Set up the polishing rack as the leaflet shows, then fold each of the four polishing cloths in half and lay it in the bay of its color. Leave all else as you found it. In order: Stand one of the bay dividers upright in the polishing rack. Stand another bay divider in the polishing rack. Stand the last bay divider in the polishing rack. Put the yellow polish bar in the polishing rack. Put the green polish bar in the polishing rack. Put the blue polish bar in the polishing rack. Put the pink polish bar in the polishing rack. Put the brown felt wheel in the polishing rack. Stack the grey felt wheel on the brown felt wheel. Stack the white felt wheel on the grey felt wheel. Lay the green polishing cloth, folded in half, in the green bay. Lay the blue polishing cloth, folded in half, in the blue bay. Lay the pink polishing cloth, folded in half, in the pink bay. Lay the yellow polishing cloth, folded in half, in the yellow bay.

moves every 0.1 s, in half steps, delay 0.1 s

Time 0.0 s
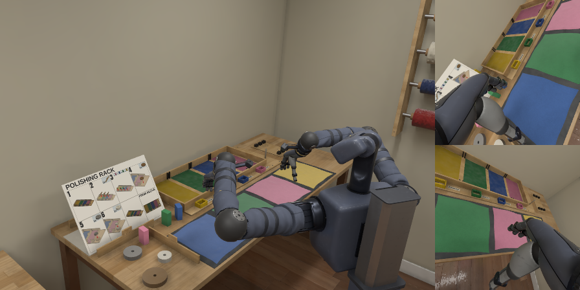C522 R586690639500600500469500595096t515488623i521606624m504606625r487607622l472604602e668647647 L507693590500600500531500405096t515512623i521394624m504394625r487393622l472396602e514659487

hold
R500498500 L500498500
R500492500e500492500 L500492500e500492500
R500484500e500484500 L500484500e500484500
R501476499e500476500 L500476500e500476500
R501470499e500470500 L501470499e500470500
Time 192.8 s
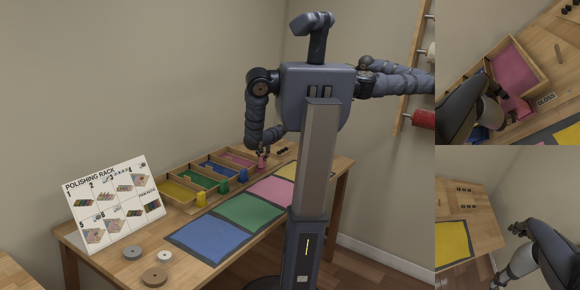C522 R678628750500600500495500600096t515488623i521606624m504606625r487607622l472604602e740591673 L573729767499600499578500438012t516474625i516439626m507455562r490457556l478458551e548670684

L494500500500504500500
L494504500500504500500
L497506500
L500508500
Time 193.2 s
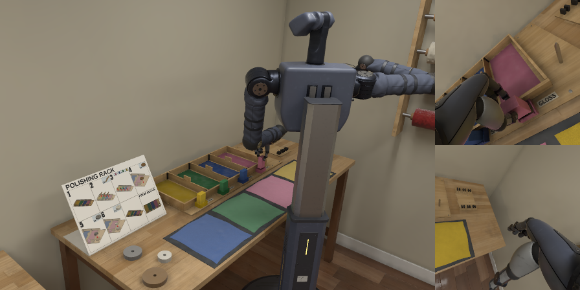C522 R678628750500600500495500600096t515488623i521606624m504606625r487607622l472604602e740591673 L572729767499600498577500436012t516474625i516439626m507455562r490457556l478458551e547670684

L500508500
L500508500
L500510500
L500510500
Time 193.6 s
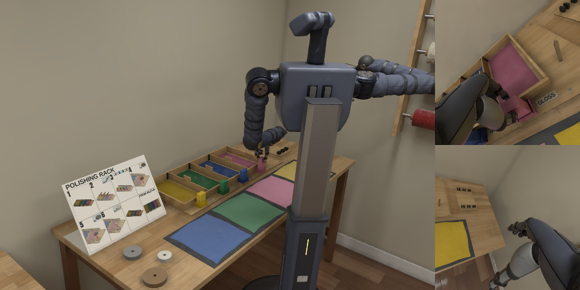C522 R678628750500600500495500600096t515488623i521606624m504606625r487607622l472604602e740591673 L572732767499600498577500436012t516474625i516439626m507455562r490457556l478458551e548670684

L500508500
L500508500
L500510500
L500510500
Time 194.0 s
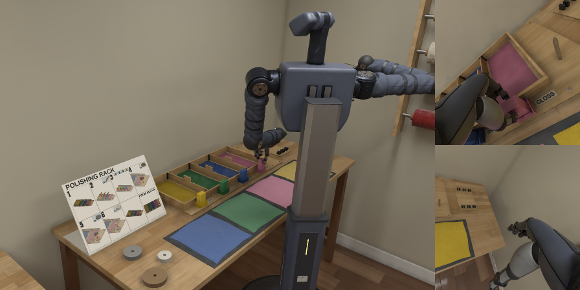C522 R678628750500600500495500600096t515488623i521606624m504606625r487607622l472604602e740591673 L572734767499600499577500436012t516474625i516439626m507455562r490457556l478458551e548670684

L500510497
L500506497
hold
L500500500
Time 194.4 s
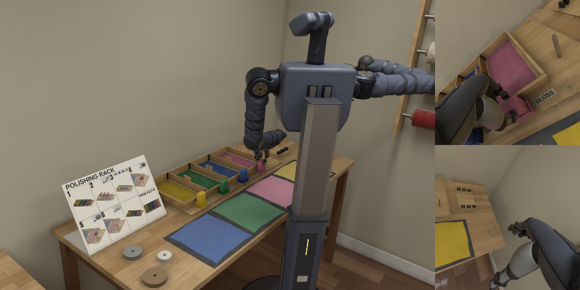C522 R678628750500600500495500600096t515488623i521606624m504606625r487607622l472604602e740591673 L572735767499600499577500436012t516473625i516439626m507455562r490457556l478458551e549670684

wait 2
Lt501492498i501508498
Lt501500500i500501500
Lt500502500i500499500
Lt500503500i500498500
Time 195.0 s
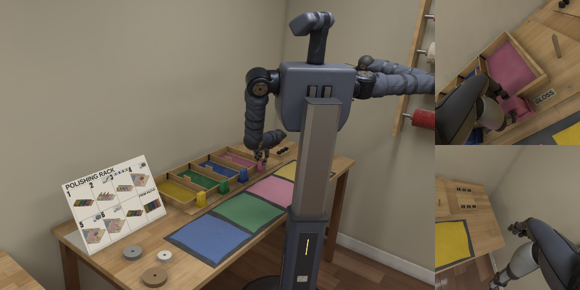C522 R678628750500600500495500600096t515488623i521606624m504606625r487607622l472604602e740591673 L572735767499600499577500436013t516475625i515438626m507455562r490457556l478458551e549670684

Lt500503500i500497500
Lt500507500i500489499m500500502r500501502l500501501
Lt500509500i500487499m500503504r500503503l501503503
Lt500505500m500501506r500502506l500501504
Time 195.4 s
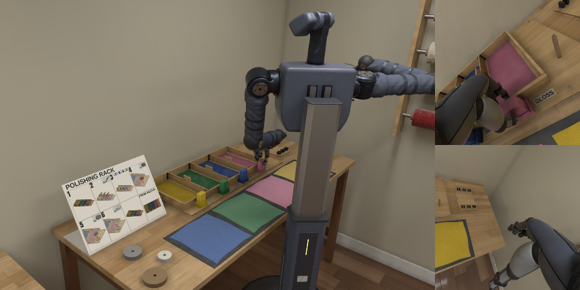C522 R678628750500600500495500600096t515488623i521606624m504606625r487607622l472604602e740591673 L572736767499600499577500436022t516480625i515431626m507455563r490458557l478459551e549670684

Li500495500m500500506r500501504l500501503
Lm499500506r500500503l500500506
Lm499500506r500500502
Lr500500502
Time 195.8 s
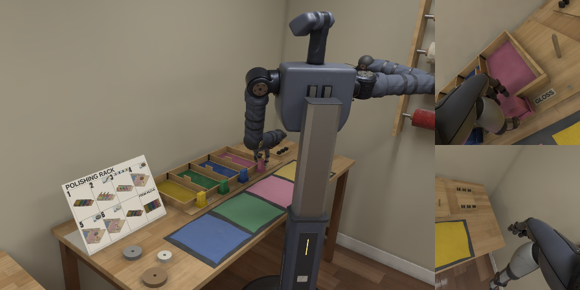C522 R678628750500600500495500600096t515488623i521606624m504606625r487607622l472604602e740591673 L572736767499600499577500436029t515483625i515423626m507456570r490459561l478460555e549670684

Lm500500502r500500502
Lr500500502
Lr500500502
L498488496r500500502
L495468493
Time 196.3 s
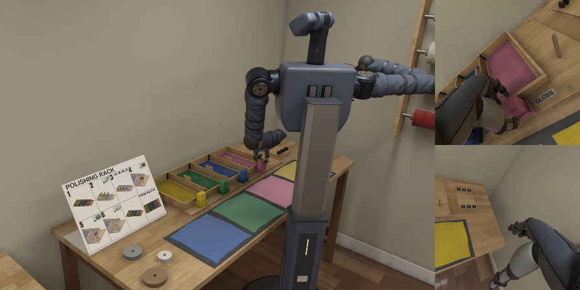C522 R678628750500600500495500600096t515488623i521606624m504606625r487607622l472604602e740591673 L572736767499600499577500436028t515483625i515423626m506456574r490460564l478460559e549670684

L482450484
L459438471
L435446453500498500500
L420464436500494500500e429508439
